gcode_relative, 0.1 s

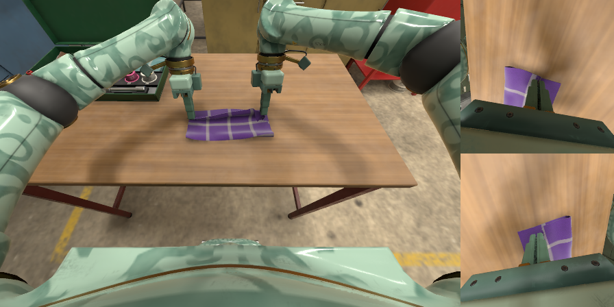R 546 -106 29, -31 -2 -95, -95 -6 31, 2. L 532 121 27, -31 -2 -95, 95 6 -31, 2. Base. Head 0 60. Camera 187 0 383, 50 0 -87, 0 -100 0

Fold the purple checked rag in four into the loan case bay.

T1 G91 G1 X0.6 Y0.2 Z-0.3 A0.1 B-0.7 C0.2 S4.8
T2 G91 G1 X1.0 Y0.5 Z-0.6 A0.2 B-0.7 C0.0 S4.5
